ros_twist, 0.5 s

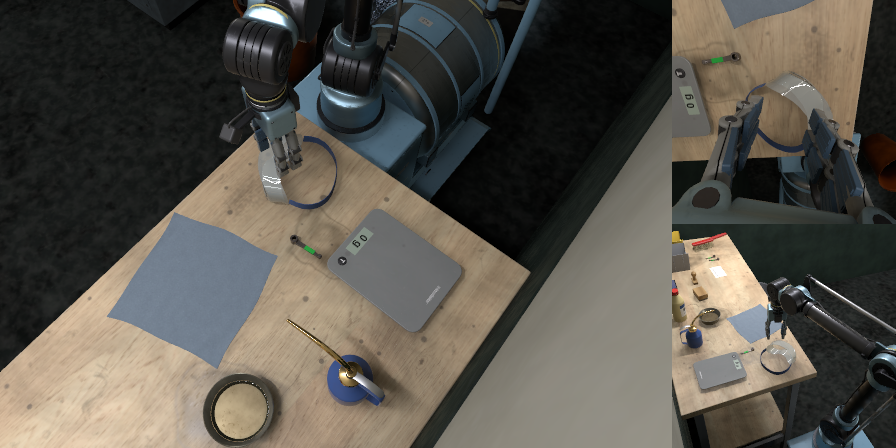R 675 151 1059, -1 1 -100, -29 -96 -1, 56. Camera 1010 558 1858, -33 -26 -91, -63 77 0

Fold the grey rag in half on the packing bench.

twist: {linear: {x: 0.188, y: -0.128, z: -0.077}, angular: {x: 0.00, y: 0.00, z: -0.20}}
gripper: {position: 0.045}
